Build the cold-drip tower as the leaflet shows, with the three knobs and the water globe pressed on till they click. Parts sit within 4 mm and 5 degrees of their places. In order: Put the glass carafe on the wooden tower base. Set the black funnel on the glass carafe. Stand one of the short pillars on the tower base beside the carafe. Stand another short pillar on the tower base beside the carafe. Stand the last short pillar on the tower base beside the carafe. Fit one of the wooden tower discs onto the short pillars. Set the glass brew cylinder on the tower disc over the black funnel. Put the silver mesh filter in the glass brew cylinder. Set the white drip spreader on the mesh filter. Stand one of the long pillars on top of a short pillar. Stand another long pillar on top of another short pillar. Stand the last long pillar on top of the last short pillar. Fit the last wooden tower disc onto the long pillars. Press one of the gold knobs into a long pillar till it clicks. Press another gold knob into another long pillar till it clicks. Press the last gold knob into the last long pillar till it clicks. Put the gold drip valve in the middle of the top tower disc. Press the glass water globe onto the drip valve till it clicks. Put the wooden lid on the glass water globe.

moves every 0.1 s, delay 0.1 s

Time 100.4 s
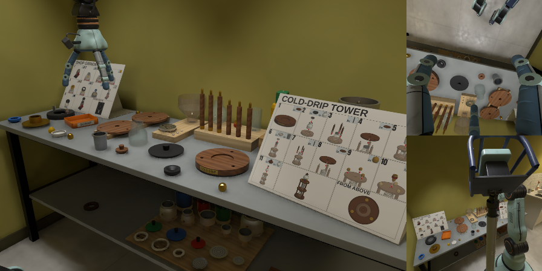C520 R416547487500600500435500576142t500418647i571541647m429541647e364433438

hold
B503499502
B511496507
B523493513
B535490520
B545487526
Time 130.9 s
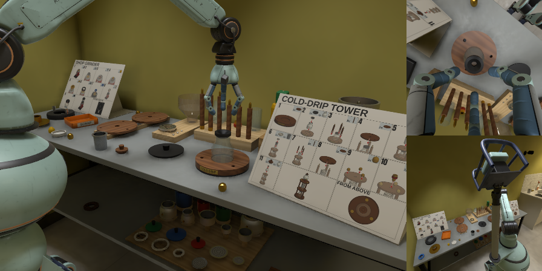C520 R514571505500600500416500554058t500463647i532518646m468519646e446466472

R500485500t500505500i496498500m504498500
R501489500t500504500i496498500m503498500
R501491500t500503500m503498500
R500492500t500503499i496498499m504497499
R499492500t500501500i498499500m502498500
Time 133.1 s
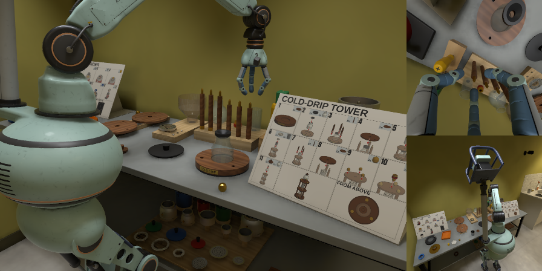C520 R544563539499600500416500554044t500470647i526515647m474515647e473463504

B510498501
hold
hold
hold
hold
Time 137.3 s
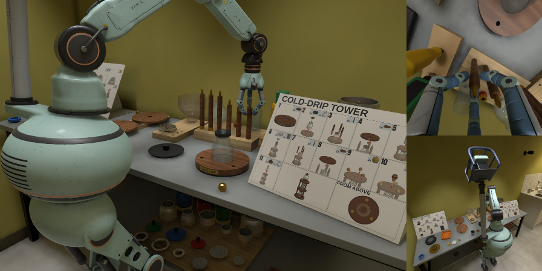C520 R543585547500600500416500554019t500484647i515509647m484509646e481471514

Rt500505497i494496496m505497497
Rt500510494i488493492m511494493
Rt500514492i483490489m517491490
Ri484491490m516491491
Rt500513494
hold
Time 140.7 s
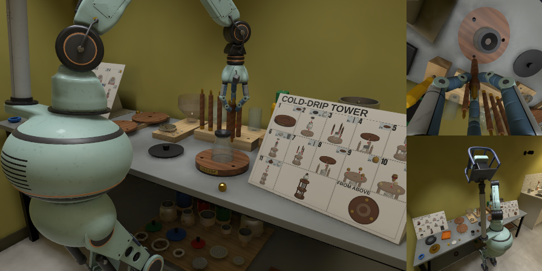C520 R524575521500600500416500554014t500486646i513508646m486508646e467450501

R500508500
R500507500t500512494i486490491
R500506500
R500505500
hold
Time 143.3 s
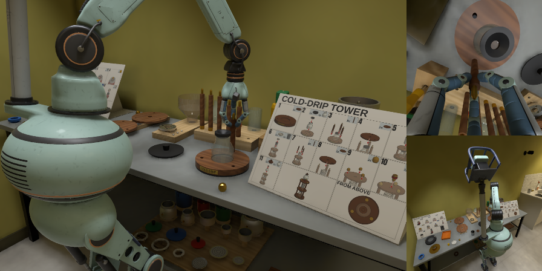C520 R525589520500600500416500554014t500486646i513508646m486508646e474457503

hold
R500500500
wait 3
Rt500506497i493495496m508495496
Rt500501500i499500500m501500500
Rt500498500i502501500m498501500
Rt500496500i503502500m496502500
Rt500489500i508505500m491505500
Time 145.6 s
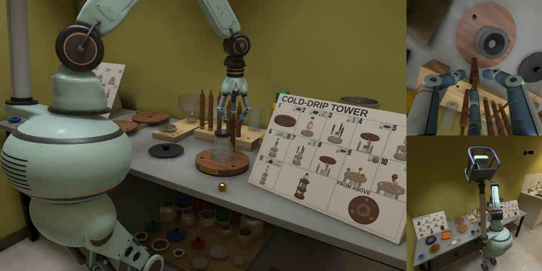C520 R524584520500600500416500554038t500473647i523513646m476513646e472454502

R501474500
R501472502
R503473512
R505479523
R507488530
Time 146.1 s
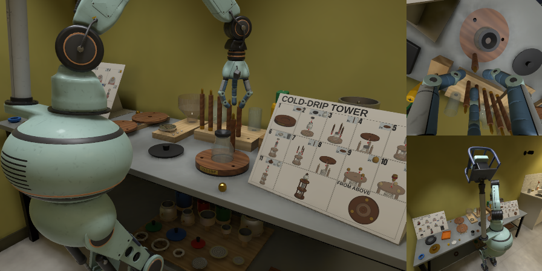C520 R525570522500600500416500554038t500473647i523513646m476513646e465448500

R508497532500500500500
R509500533
R510500534t500501500
R509501533m501500500
R508502530
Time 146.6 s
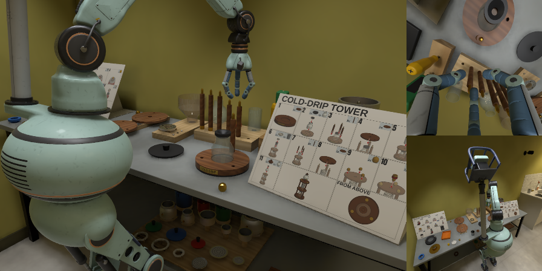C520 R530567541500600500416500554037t500474647i523513646m476513646e468455509

R507506526
R506510520
R504515513
R502519506
R500519502
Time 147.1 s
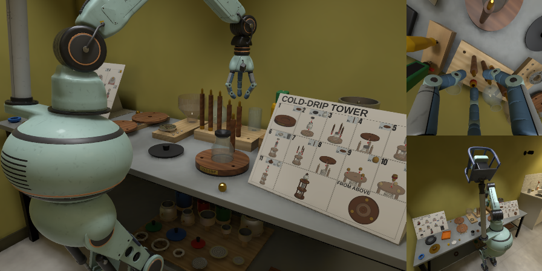C520 R533572552500600500416500554036t500474647i523513646m477513646e472462514

R500517500
R500515500
R500514499m500500501
R500512500
R500510500
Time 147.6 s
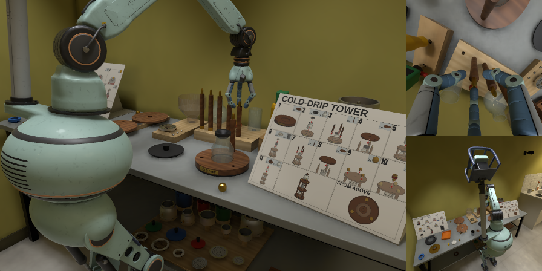C520 R533580553500600500416500554036t500474647i523513646m477513646e474465516

R499508500
R499507500
R500505501
R500505501
R500503500
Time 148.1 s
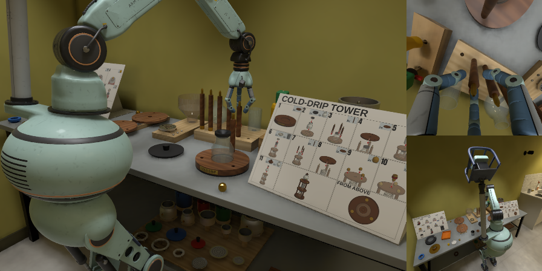C520 R533585553500600500416500554037t500474647i523513646m477513647e476468517

hold
hold
Rt500503500i497498500m503498500
R501500499t500504499i496498499m505497498
Rt500504500i497498500m505497500
R500500500t500511500i490495500m510494500
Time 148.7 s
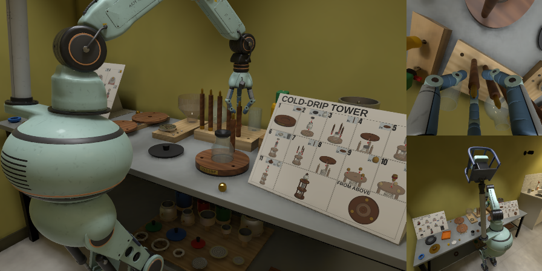C520 R533585553500600500416500554030t500477646i520512646m480511646e476468517

Ri491495501
Rt500503499i497498499m504498498
Rt500506496i492495495m510495494
Rt500511494i486492491m515491491
Rt500512494i485492491m515491491
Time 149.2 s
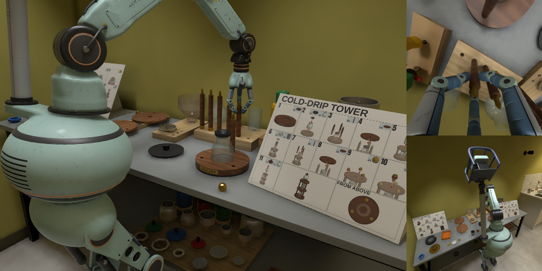C520 R533585553500600500416500554016t500484646i515508646m487508646e476468517

Rm514492492
Ri486492492
hold
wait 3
R500496500
R500493500
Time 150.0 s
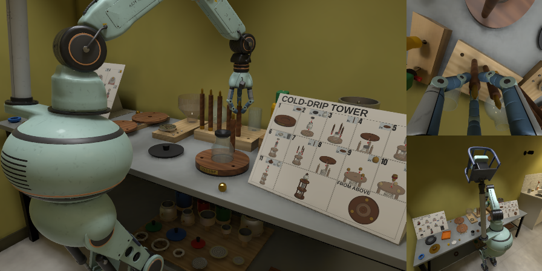C520 R533585553500600500416500554015t500485645i514508645m487507646e476468517

R500489499
R500487499
R500483499
R500480498
R501478494
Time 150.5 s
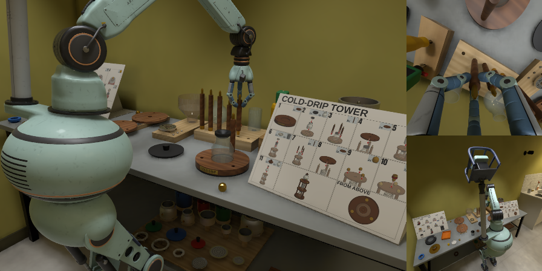C520 R533578552500600500416500554015t500485645i514508645m487507646e474464515

R502479488
R505483479
R507489472
R507494467
R507498465
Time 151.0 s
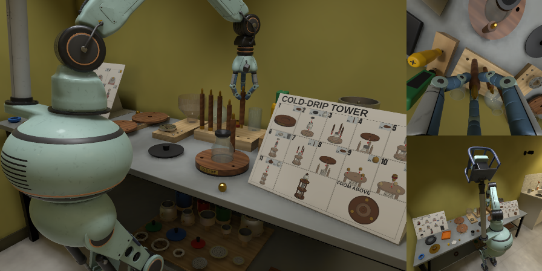C520 R536569540500600500416500554015t500485645i514508645m487507646e471457508

R508499464
R507499465i486491492
R503500464
R499501464
R495502465
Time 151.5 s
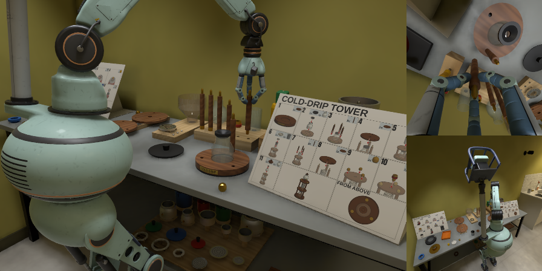C520 R538569520500600501416500554015t500485646i514508645m487507646e472454499

R491503466
R490503469
R489503471
R489503473
R490502476
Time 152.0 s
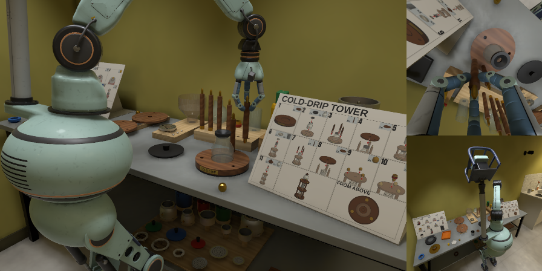C520 R534570505500600501416500554015t500485646i514508645m487507646e470450494

R489502478
R489503480
R489504482
R489505484
R490506488
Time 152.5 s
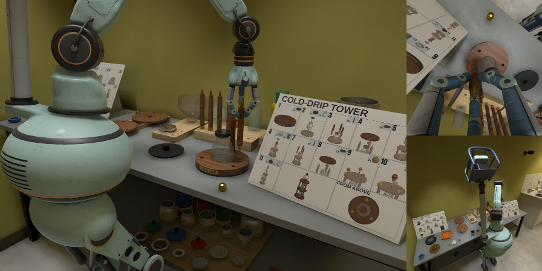C520 R528572493500600500416500554014t500485646i514508645m487507646e468447489

R491508491499500500500
R493509493
R495509495
R497509497
R498509499
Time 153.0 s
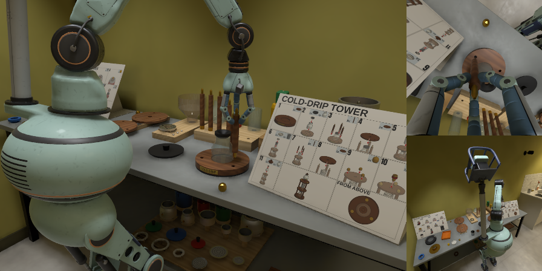C520 R524577489500600500416500554014t500485646i514508645m487507646e468447488

R499507500
R499506500
R500505500i487490492m513492493
R500505500
hold
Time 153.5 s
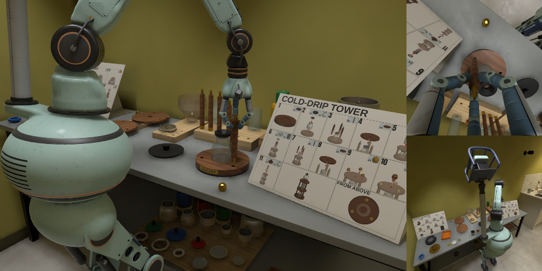C520 R523581489500600499416500554014t500485646i514508645m487507646e470449488

hold
hold
R500501500
R500502501
R499503501
R499503501
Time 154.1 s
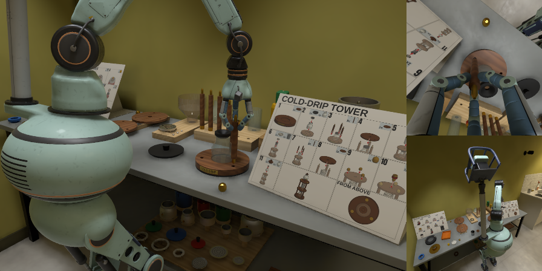C520 R523582489500600500416500554014t500485646i514508645m488507646e471449488

R499503501
R500504500
R500505500
R500505500
R500504500
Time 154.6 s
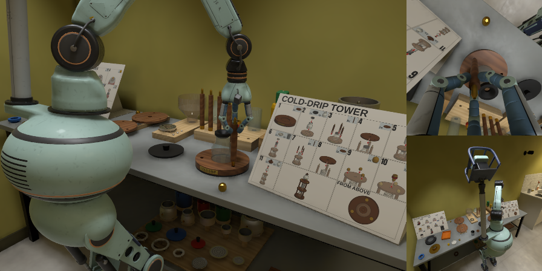C520 R523584490500600500416500554014t500485646i514508645m488507646e472450488

R500505500
R500505500
R500505500
R500505500
R500505500
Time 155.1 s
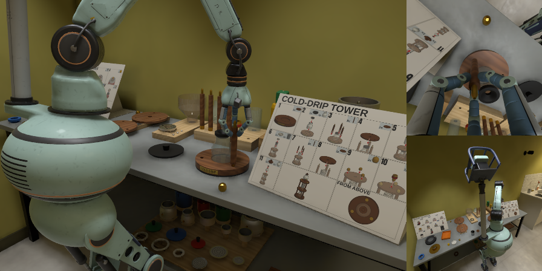C520 R523587490500600500416500554014t500485646i514508645m488507646e474452489

R500505500
R500505500
R500505500
R500504500
R500500500
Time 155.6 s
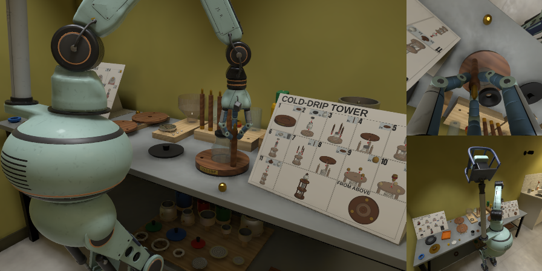C520 R523589490500600500416500554014t500485645i514508645m488507646e476453489

hold
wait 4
Rt500508496i490494494m508494495
Rt500502499i497498499m503498499
Rt500499500i501501500m499501500
Rt500497500i503502500m497502500
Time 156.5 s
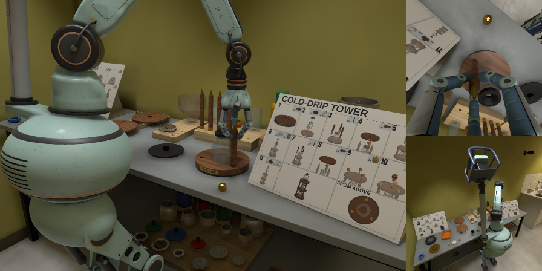C520 R523589490500600500416500554017t500484646i515508646m487507646e476453489

Rt500495500i504502500m494503500
Rt500490500i508505500m491506500
Rt500492501i506504501m493505501
hold
hold
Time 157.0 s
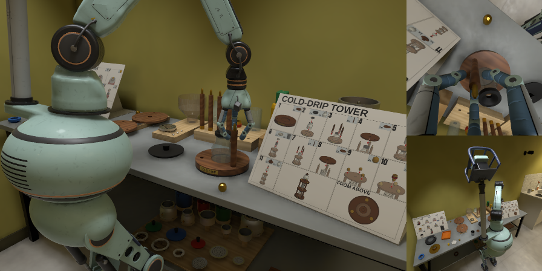C520 R523589490500600500416500554037t500473647i523513646m478513647e476453489

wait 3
R500496500
R500492500
R499487500
R499484500
R500479500
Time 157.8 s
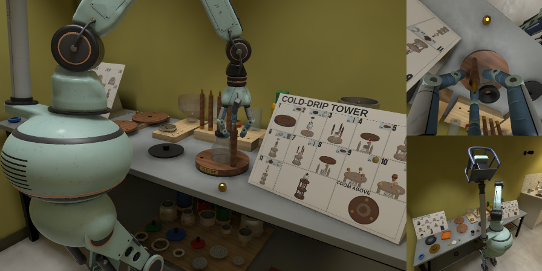C520 R523586490500600500416500554037t500473647i523513646m478513647e474451489

R501474500
R500469501
R500468504
R500474517
R500483531
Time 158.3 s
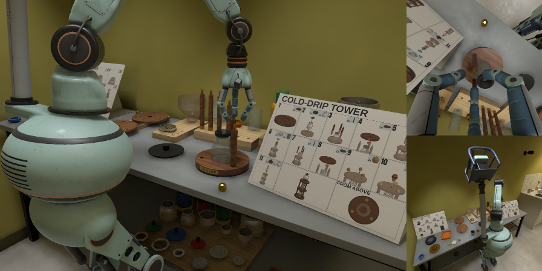C520 R523571490500600500416501554037t500473647i523513646m478513647e464444487

R500492538
R501497541
R500498541
R501498541
R500498540501500500500
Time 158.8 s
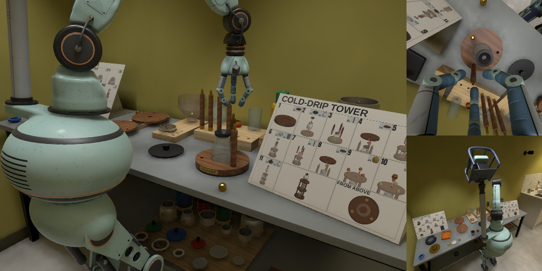C520 R523566512500600499416501554037t500473647i523513646m478513647e461445496

R500499540
R501499541
R501499541
R500499541
R500499540
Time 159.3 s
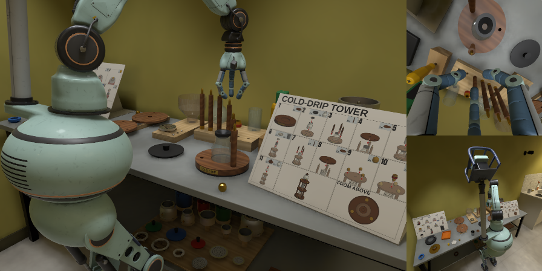C520 R523565532500600499416501554037t500473647i523513646m478513647e462448503

R501500539
R501500537
R501501533
R501503528
R501511520
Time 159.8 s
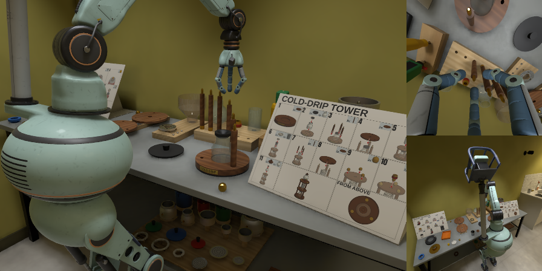C520 R523565553500600499416500554037t500473647i523513646m478513647e464453512

R501519512
R500522505
R500521501
R500518500
R500516499
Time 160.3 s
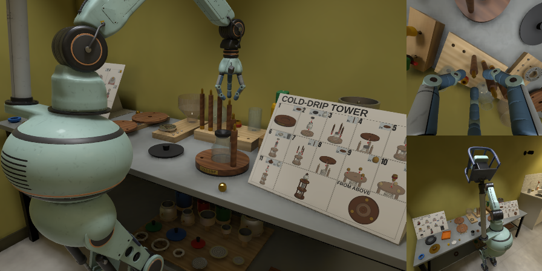C520 R523574559500600500416500554037t500473647i523513646m478513647e467460517

R500514499
R500513500
R501511500
R501509500
R500507500
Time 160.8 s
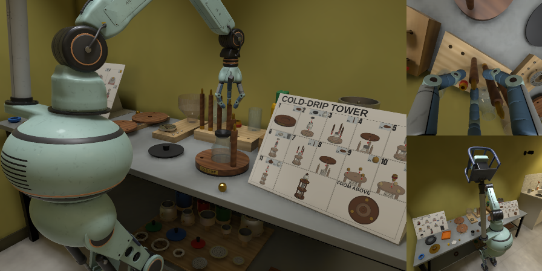C520 R524582559500600500416500554037t500473647i523513646m478513647e470463519

R499506500
R499505500
R500505500
R500503500
hold
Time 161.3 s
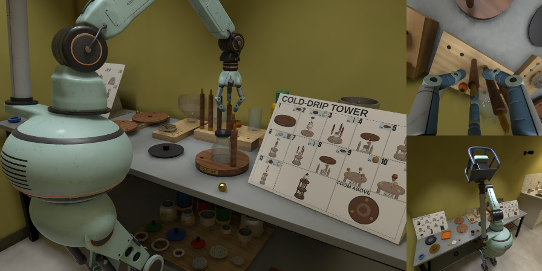C520 R523585559500600500416500554037t500473647i523513646m478513647e471465520

R500500500
hold
Rt500501500i499500500m501499500
R501500500t500504498i495497498m505497498
R502499501t500505500i496498500m504497500
Rt500511500i491494500m510494500
Rt500510501i492495501m509495501
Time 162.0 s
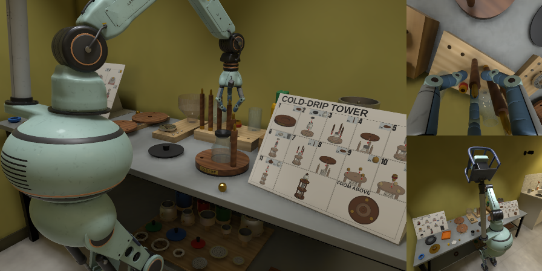C520 R524585559500600500416500554028t500478646i519511646m481511646e471465520

Rt500501499i499499499m502499499
Rt500505497i493496496m507496496
Rt500509495i488493493m512493493
Rt500511495i486492493m514492492
hold
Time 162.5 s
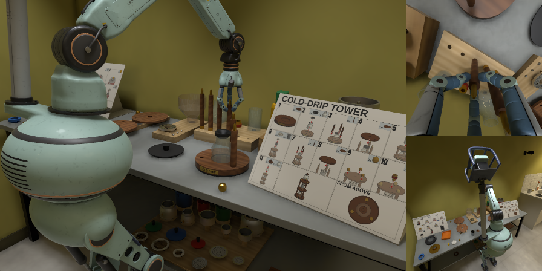C520 R524585559500600500416500554015t500484645i514508645m488507646e471465520

Rt500511496
Ri486492493
Rt500511495m514492492
Ri486491492
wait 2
R500497500
R500493500
R500489500
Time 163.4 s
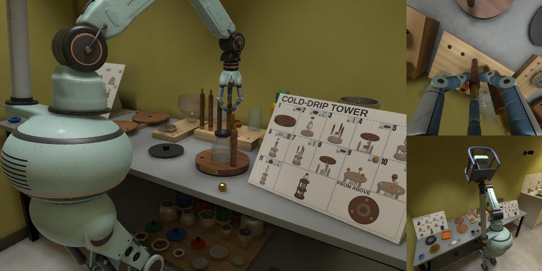C520 R524584559500600500416500554014t500485646i514508646m488507646e471465520

R500486500
R500484500
R500481500
R500476500
R499474499
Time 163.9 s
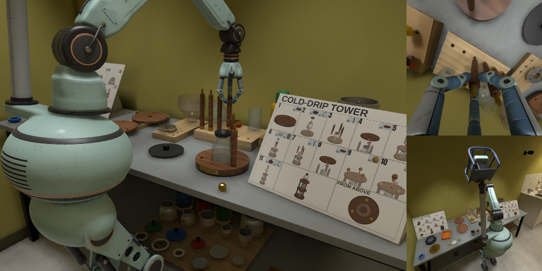C520 R524574559500600500416500554014t500485646i514508646m488507645e467460517

R496475493
R491480484
R485490476
R482499472
R481502471
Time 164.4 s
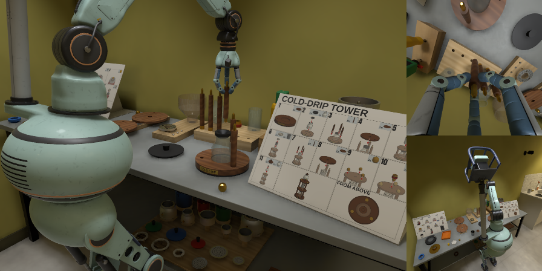C520 R518566550500600500416500554014t500485646i514508646m488507645e461450510

R481502470
R481502469
R482502468
R482502469
R482503471
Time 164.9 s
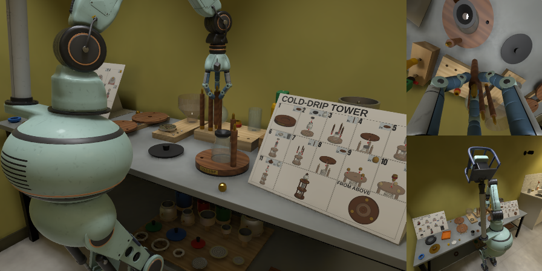C520 R509567534500600500416500554014t500485646i514508646m488507645e456444504

R483503473
R485504474
R488504475
R491505477
R492505479
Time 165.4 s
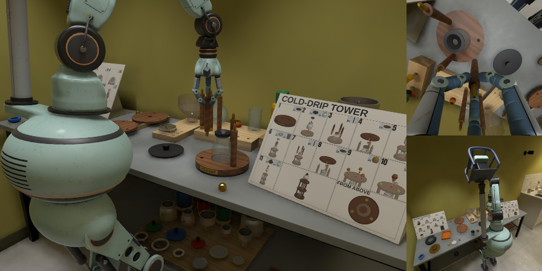C520 R501569520500600500416500554014t500485646i514508646m488507645e451440498

R493506480
R494506482
R495507483
R496508486
R496509488
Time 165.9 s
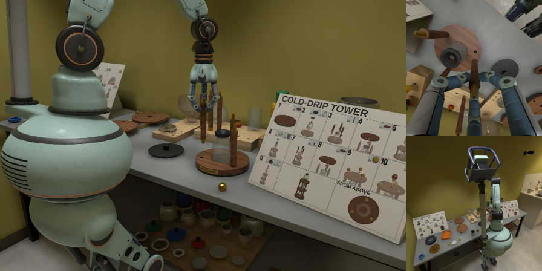C520 R498573510500600500416500554014t500485646i514508646m488507645e450438495

R498510492
R498510496
R499509498t500512494i486490491m513493493
R499507499
R500506499
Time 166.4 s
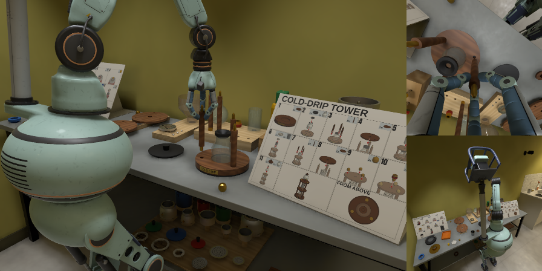C520 R497578506500600500416500554014t500485646i514508646m488507646e454440495

R501505499
R501505500
R500505500
R500504500
hold
